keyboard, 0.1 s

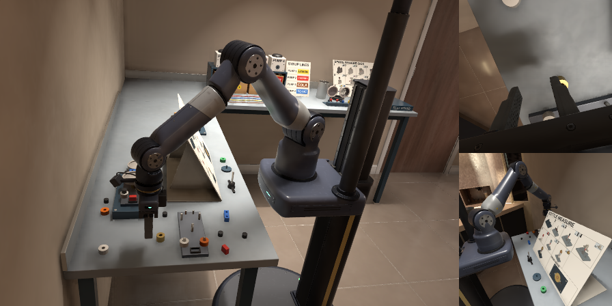R -156 600 745, 0 100 0, -20 0 98, 42. Base. Camera 676, 5 43 90, 99 -11 0

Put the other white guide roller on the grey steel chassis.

> a19 s4
